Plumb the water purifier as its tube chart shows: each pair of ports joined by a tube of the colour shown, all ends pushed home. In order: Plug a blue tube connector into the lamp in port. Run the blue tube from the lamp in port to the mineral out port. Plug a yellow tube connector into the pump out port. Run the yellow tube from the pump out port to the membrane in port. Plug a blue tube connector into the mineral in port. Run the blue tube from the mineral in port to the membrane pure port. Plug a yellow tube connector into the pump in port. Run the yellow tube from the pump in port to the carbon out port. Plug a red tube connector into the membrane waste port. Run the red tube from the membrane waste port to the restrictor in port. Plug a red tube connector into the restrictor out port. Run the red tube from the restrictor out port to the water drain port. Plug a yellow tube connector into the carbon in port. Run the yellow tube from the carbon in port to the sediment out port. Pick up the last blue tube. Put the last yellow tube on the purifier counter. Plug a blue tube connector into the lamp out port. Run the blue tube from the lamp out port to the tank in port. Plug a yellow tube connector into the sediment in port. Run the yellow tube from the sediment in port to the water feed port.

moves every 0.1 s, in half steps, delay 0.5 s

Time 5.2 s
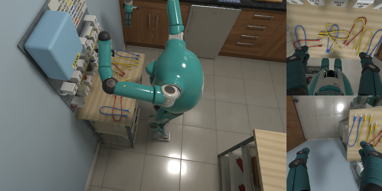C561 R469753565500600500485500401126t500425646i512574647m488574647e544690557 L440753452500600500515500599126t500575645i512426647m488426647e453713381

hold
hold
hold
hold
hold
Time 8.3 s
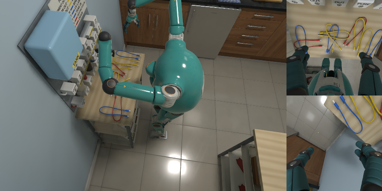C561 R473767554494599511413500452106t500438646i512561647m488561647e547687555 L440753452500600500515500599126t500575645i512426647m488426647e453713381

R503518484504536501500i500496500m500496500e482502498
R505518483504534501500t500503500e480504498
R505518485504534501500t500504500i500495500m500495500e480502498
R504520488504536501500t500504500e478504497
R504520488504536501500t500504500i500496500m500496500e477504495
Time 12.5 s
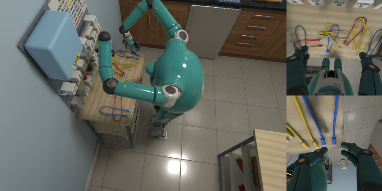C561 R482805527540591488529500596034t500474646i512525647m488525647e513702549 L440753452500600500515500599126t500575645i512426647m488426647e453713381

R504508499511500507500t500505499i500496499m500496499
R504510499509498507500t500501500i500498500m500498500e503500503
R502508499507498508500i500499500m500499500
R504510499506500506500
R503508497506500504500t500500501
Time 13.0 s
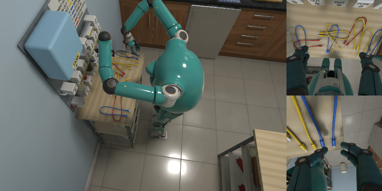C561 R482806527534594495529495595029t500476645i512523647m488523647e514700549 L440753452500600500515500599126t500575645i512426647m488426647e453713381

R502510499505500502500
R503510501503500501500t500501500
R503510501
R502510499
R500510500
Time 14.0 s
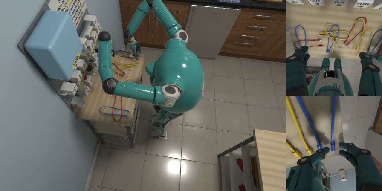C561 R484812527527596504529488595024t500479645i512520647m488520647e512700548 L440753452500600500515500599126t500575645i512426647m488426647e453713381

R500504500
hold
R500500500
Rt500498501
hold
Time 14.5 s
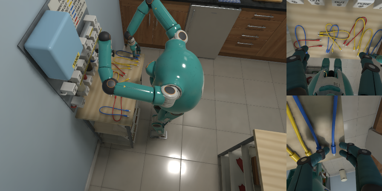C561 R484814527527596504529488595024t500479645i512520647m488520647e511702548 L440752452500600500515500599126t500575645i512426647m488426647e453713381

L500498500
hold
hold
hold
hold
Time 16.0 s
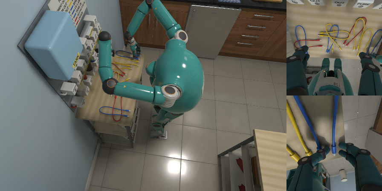C561 R484814527527596504529488595017t500483646i512517647m488517647e511702548 L440753452500600500515500599126t500575645i512426647m488426647e453713381

Rm500494500
R500502500t500506497i500494498m500496498
Rt500517492i500486495m500489495
Rt500513494i500490496m500494496
Rt500512495m500493497
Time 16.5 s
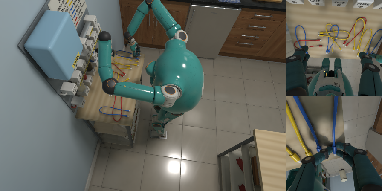C561 R484814527527596504529488595006t500488646i512512647m488511647e511702548 L440752452500600500515500599126t500575645i512426647m488426647e453713381

Rt500509497i500492497m500495498
Rt500505498i500495498m500497499
hold
hold
R500496500
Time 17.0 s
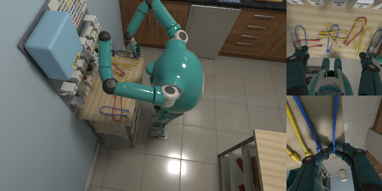C561 R484814527527596504529488595003t500490645i512511647m488508646e511702548 L440752452500600500515500599126t500575645i512426647m488426647e453713381

R500492500
R501486502
R501482502
R500478500t500502500i500498500
R500474500t500503499i500498499m500498499
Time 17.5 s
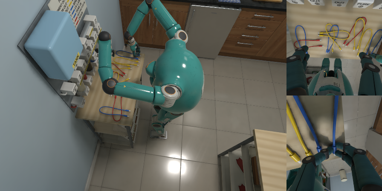C561 R484813527527596504529488595003t500490645i512511647m488508646e511701548 L440753452500600500515500599126t500575645i512426647m488426647e453713381

R500506500t500500502i500498501m500498501
Rt500501500i500499500m500499500
Rt500510495i500491496m500491496
Rt500521487i500483491m500483491
Rt500522486i500481490m500482490
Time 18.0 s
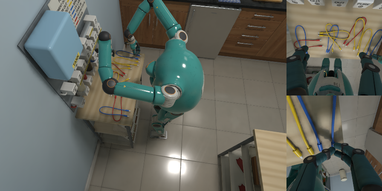C561 R484808527527596504529488595000t500495643i512506645m488506645e515699549 L440752452500600500515500599126t500575645i512426647m488426647e453713381

Ri500483491m500483491
R500498500499500503500
R500494500498500507500t500518488i500485492
R501488502498498511500m500485492
R501486502496498514500
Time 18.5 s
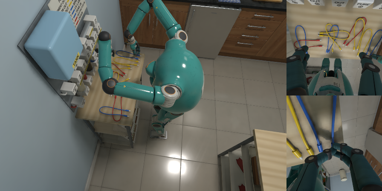C561 R484810527527596504529488595000t500499642i512502644m488502644e513700549 L440752452500600500515500599126t500575645i512426647m488426647e453713381

R498486501495498517500
R500488500496498514500
R500492500497500510500
R500496500498500507500
R500498500
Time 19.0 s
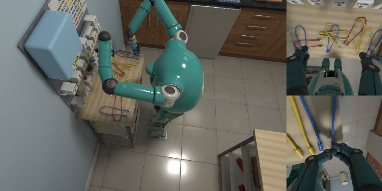C561 R484808527519598502529492595000t500499642i512502644m488502644e519698552 L440752452500600500515500599126t500575645i512426647m488426647e453713381

hold
hold
hold
Rt500512494i500491496m500491496
Rt500489506i500514506m500514506
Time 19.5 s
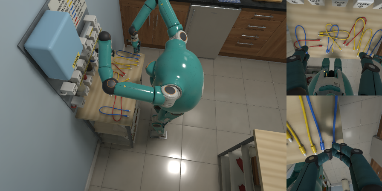C561 R483806527510599500529497596000t500499642i512502644m488502644e525698555 L440752452500600500515500599126t500575645i512426647m488426647e453713381

Rt500458511i500543509m500543509
Rt500435506i500566503m500566503
Rt500439499
Rt500467495i500534494
Rt500481494i500517495m500517495
Rt500490496
Ri500505498m500505498
Rt500499499i500500499m500500499
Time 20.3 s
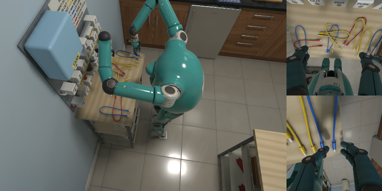C561 R483806527511599500529497596078t500453653i512548653m488548653e525698555 L440752452500600500515500599126t500575645i512426647m488426647e453713381

Rt500505499i500496499m500496499
Rt500505500
Rt500503500i500499500m500500499
Rt500508503i500494502m500495502
Rt500504500i500495500m500495500
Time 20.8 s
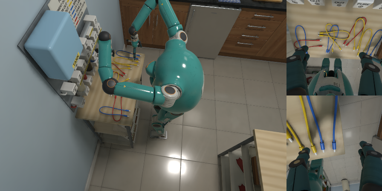C561 R483806527511599500529497596126t500425646i512574647m488573647e525698555 L440752452500600500515500599126t500575645i512426647m488426647e453713381

Rt500510500i500489500m500488500
Rt500507498i500492499
Rt500507501i500495501m500496501
Rt500495499i500501499m500501499
Rt500499500i500499500m500499500
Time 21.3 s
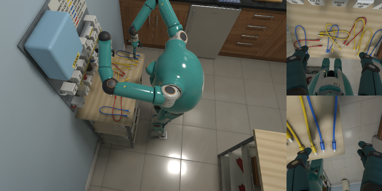C561 R483806527511599500529497596115t500434647i512566648m488567648e525698555 L440752452500600500515500599126t500575645i512426647m488426647e453713381

Rt500501499i500499499
Rt500508501i500494501m500495501
Rt500501500i500500499m500500499
Rt500505500i500496500m500497500
Rt500498499i500501499m500501499
Rt500506499i500492500m500493500
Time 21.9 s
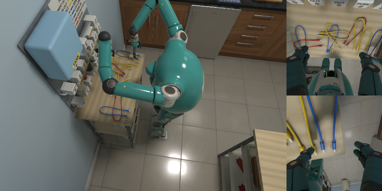C561 R483806527511599500529497596104t500438646i512559647m488559647e525698555 L440752452500600500515500599126t500575645i512426647m488426647e453713381

Rt500509500i500488500m500489500
Rt500511500i500489500m500488500
Rt500508500i500495500m500495500
Rt500501500i500498500
Rt500507500i500490500m500491500
Rt500498500i500499500m500498500
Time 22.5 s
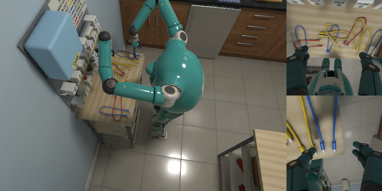C561 R483806527511599500529497596091t500445646i512553647m488554647e525698555 L440752452500600500515500599126t500575645i512426647m488426647e453713381

Rt500499500i500499500
Rt500508499i500493496m500493498
Rt500504495i500497493m500497493
R500502500t500508490i500491484m500490484
Rt500508486i500494487m500493486
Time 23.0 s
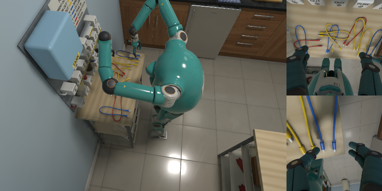C561 R483806527511599500529497596070t500455646i512541647m488543647e525698555 L440752452500600500515500599126t500575645i512426647m488426647e453713381

Rt500510489i500498497m500498496
Rt500510497i500497501m500497502
Rt500496503i500499498m500499498
Rt500496500i500498496
Rt500498496
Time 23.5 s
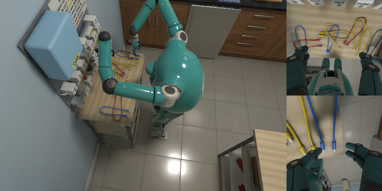C561 R483806527511599500529497596055t500461639i512533636m488533637e525698555 L440752452500600500515500599126t500575645i512426647m488426647e453713381

Rt500503495i500499498m500499498
Rt500509495i500494498m500494498
R500504500t500503499i500495500m500495500
R500508500t500506500i500496501
R500514500i500496501m500496501
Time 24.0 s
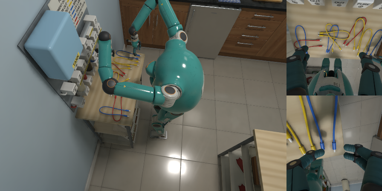C561 R483806527511599500529497596046t500466633i512530631m488530631e525698555 L440752452500600500515500599126t500575645i512426647m488426647e453713381

R500516500i500495500m500496500
R500514500t500502500m500495500
R500510500t500503500i500497500
R500506500t500503500
Rt500503498i500497499m500497499
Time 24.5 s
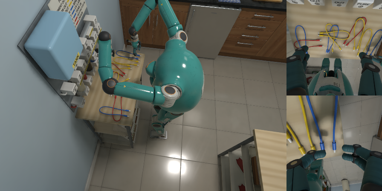C561 R483808527511599500529497596035t500473629i512525630m488525630e523698554 L440752452500600500515500599126t500575645i512426647m488426647e453713381

R500500500t500499500i500500501m500500501
Rt500501500i500498500m500498500
Ri500501501m500501501
R500500500501500497500
R500498500i500501500m500501500
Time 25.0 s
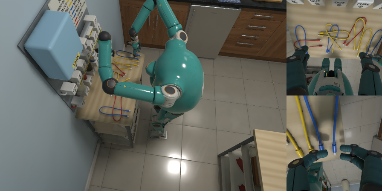C561 R483811527511599500529497596025t500478629i512520630m488520630e522699554 L440752452500600500515500599126t500575645i512426647m488426647e453713381

R500494500502500495500
R500490500502500493500
R500492500502500493500
R500496500
R500498500501500497500
hold
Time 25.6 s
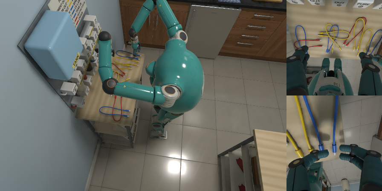C561 R483810527512599501529495596024t500479629i512520631m488520631e521699553 L440753452500600500515500599126t500575645i512426647m488426647e453713381

hold
hold
Rt500497504i500504504m500504504
Rt500484513i500517513m500517513
Rt500466517i500537517m500537517
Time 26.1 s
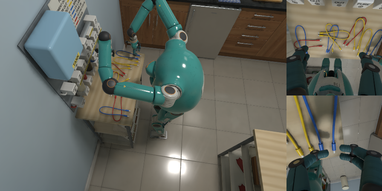C561 R483809527517599502529493595024t500479629i512520631m488520631e519698552 L440752452500600500515500599126t500575645i512426647m488426647e453713381

Rt500456513i500547512m500547512
Rt500465505i500534504m500534504
Rt500479500
Rt500488498i500509498m500509498
hold
Rt500497499
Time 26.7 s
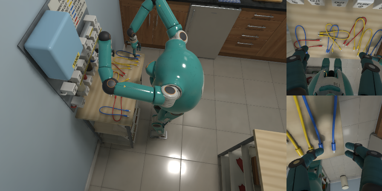C561 R483809527517599503529493595086t500449647i512552648m488552648e519698552 L440752452500600500515500599126t500575645i512426647m488426647e453713381

Rt500501500i500498500m500498500
Rt500505500i500495500m500495500
Rt500505500i500495500m500495500
Rt500505501i500497501m500497501
Rt500499500i500499500m500499500
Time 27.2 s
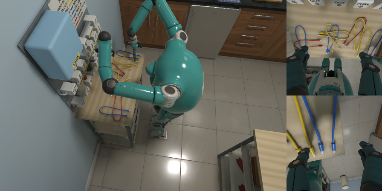C561 R483809527517599503529493595126t500425646i512574646m488574646e519698552 L440752452500600500515500599126t500575645i512426647m488426647e453713381

Rt500502501i500497501m500497501
Rt500499499i500501499m500500499
Rt500508499i500493499m500493499
Rt500510499i500491499m500491499
Rt500508501i500494501m500494501
Rt500497500i500499500m500499500
Rt500499500i500498500m500498500
Rt500500499
Rt500504499
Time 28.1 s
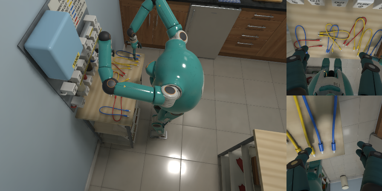C561 R483809527517599503529493595108t500436646i512562647m488562647e519698552 L440752452500600500515500599126t500575645i512426647m488426647e453713381

Rt500506500i500496500m500496500
Rt500516501i500488501m500488501
Rt500503500i500499500m500499500
Rt500508500i500493500m500493500
Rt500505499
Rt500507499i500491499m500496499
Rt500506500i500496500m500496500
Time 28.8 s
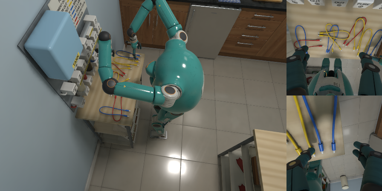C561 R483809527517599503529493595094t500444646i512555647m488554647e519698552 L440752452500600500515500599126t500575645i512426647m488426647e453713381

Rt500501500i500496500m500495500
Ri500498500
Rt500501500
Rt500499500i500498500
Rt500506500i500494500m500494500
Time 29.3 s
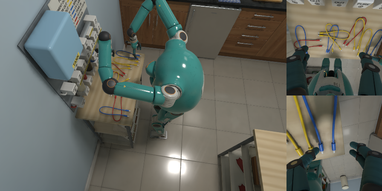C561 R483809527517599503529493595076t500454645i512546646m488548646e519698552 L440752452500600500515500599126t500575645i512426647m488426647e453713381

Rt500503500i500498500m500498500
Rt500511500i500491500m500490500
R500502500t500512500i500488500m500488500
Rt500512500
Rt500506499i500495499m500495499
Rt500501500i500499500m500499500
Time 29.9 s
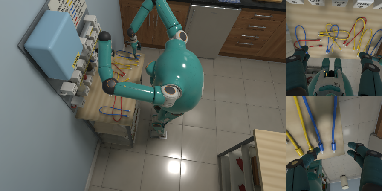C561 R483809527517599503529493595067t500457646i512541647m488541647e519698552 L440752452500600500515500599126t500575645i512426647m488426647e453713381

Rt500506498i500496499m500495499
R500504500t500501500i500500501m500499500
R502510499t500509500i500492500m500492500
R502514499t500503501i500496501m500496501
R500516500t500504500i500495500m500496500
R500516500t500504500i500495500m500495500
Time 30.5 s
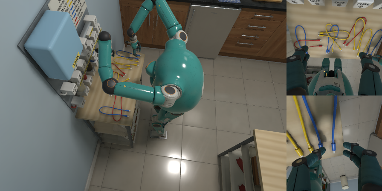C561 R483809527517599503529493595044t500469645i512530646m488530646e519698552 L440752452500600500515500599126t500575645i512426647m488426647e453713381

R502512499t500507498i500494498m500494498
Rt500501500i500499500m500499500
R500502500t500504499i500496499m500496499
Rt500498501i500501501m500501501
Rt500503500i500497500m500498500
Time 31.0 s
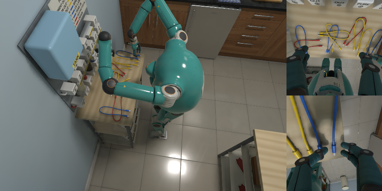C561 R484813527517599503529493596031t500476645i512524647m488523647e517699551 L440753452500600500515500599126t500575645i512426647m488426647e453713381

Rt500499501i500500501m500501501
hold
R499502498502500499500
R499504498504500499500
R499504498
R500504500
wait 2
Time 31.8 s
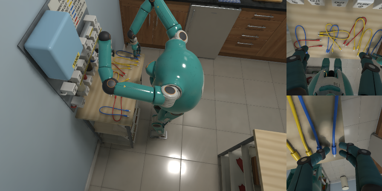C561 R484813527517599503529493595023t500480645i512520647m488520647e516700551 L440752452500600500515500599126t500575645i512426647m488426647e453713381

R500504500
hold
Rt500498501
hold
Rt500497501
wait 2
Rt500496501
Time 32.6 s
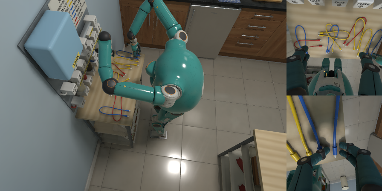C561 R483814526517598504529491595023t500480645i512520647m488520647e515700550 L440753452500600500515500599126t500575645i512426647m488426647e453713381

R503502501499500504500
R505502502499500509500
R504502501497500510500
R504502501498500507500
R502502499499500504500
R500502500t500498501
hold
Rt500504501i500494500m500495500
Rt500505500
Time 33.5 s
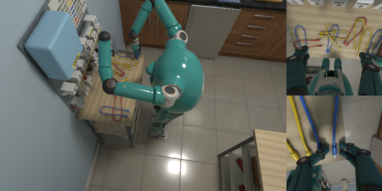C561 R484814527511599502529495595025t500478645i512520647m488520647e518699552 L440752452500600500515500599126t500575645i512426647m488426647e453713381

Rt500506500i500494500m500494500
R501504502t500507500i500494500m500494500
Rt500506500i500494500m500494500
Rt500506500i500494500m500494500
Rt500506500i500494500m500494500
Rt500504499i500497499m500498499
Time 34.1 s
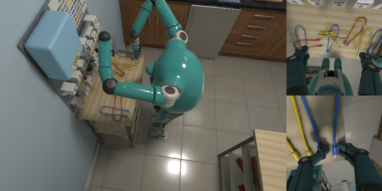C561 R484814526510599502529495596017t500482646i512515647m488516647e519699552 L440752452500600500515500599126t500575645i512426647m488426647e453713381

Rt500514493i500489495m500490495
Rt500525487i500480490m500480491
R501502502t500529483i500476487m500477488
Ri500477488m500477489
Rt500522488i500480491m500480491
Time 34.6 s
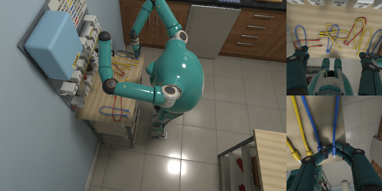C561 R484814526510599502529495596007t500487647i512510648m488511648e519699552 L440752452500600500515500599126t500575645i512426647m488426647e453713381

Rt500517492i500484493m500484493
Rt500512494i500487494m500487494
Rt500508497i500490495m500490496
Rt500504499i500493497m500493498
Rt500502500i500493497m500494498
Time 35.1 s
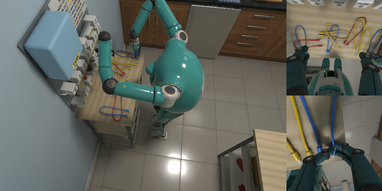C561 R484814527510599502529495596000t500493644i512508647m488510647e519699552 L440752452500600500515500599126t500575645i512426647m488426647e453713381

R503506501
R500500500
hold
hold
hold
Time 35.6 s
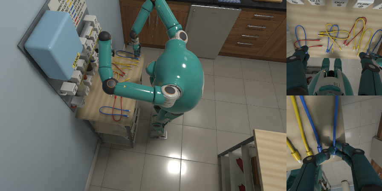C561 R484814527510599502529495596000t500493644i512510648m488510647e519699552 L440752452500600500515500599126t500575645i512426647m488426647e453713381

R500500500
hold
hold
hold
R500500500
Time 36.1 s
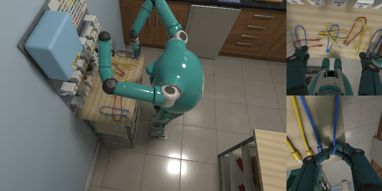C561 R484813527510599502529495596001t500491645i512510648m488509647e519699552 L440752452500600500515500599126t500575645i512426647m488426647e453713381

hold
hold
hold
hold
Rt500502499i500497499m500498499
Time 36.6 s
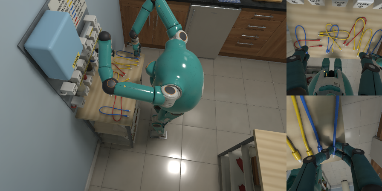C561 R484813527510599502529495596000t500491645i512509648m488508647e519699552 L440752452500600500515500599126t500575645i512426647m488426647e453713381

Rt500498500i500501500m500502500
Rt500495501i500506500m500505501
Rt500494501i500507500m500506501
Rt500494501i500507500m500506500
Rt500495501i500504500m500503500
Rt500496500i500501500
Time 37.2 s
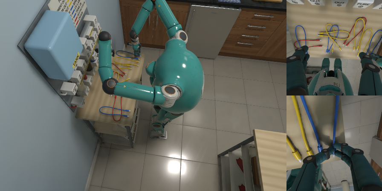C561 R484813527510599502529495596000t500492644i512507647m488507646e519699552 L440752452500600500515500599126t500575645i512426647m488426647e453713381

Ri500501500m500501500
R501500502t500494500i500506500m500507500
R503502503t500498500i500503500m500504500
R506496504499498503500t500496500i500506500m500507500
R505486507497496503500m500504500
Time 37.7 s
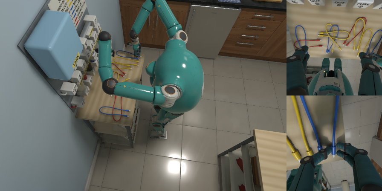C561 R484813527510599502529495596012t500484646i512514646m488513646e519699552 L440752452500600500515500599126t500575645i512426647m488426647e453713381

R505480509497496503500
R506482506497496503500
R504486505t500499500
R501490504498498501500
R501496502
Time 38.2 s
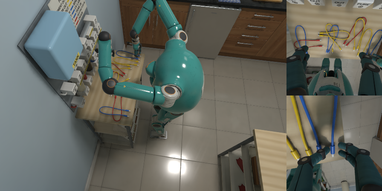C561 R485812528509600502528496596023t500479645i512519646m488520646e522699554 L440752452500600500515500599126t500575645i512426647m488426647e453713381

hold
hold
Ri500501500
Rt500491503i500509503m500509503
Rt500476505i500527505m500527505
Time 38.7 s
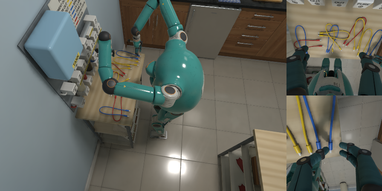C561 R486809529507600500525499597026t500478645i512521646m488521646e528698557 L440752452500600500515500599126t500575645i512426647m488426647e453713381

Rt500460503i500538503m500539503
Rt500457498i500539498m500539498
Rt500470496i500532495m500531495
Rt500483496
Rt500491497
Rt500495498i500503499
R501500502t500504499i500495500m500496500
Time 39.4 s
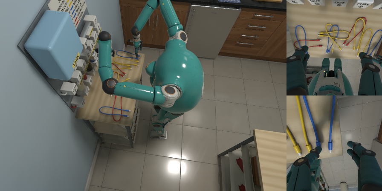C561 R486809529507600500526499597096t500442650i512555651m488555651e528698557 L440752452500600500515500599126t500575645i512426647m488426647e453713381

R500500506t500512500i500488500m500488500
R501500510t500512500
R501500508t500511499i500490499m500490499
Rt500508499i500490499m500490499
Rt500506500i500489500m500490500
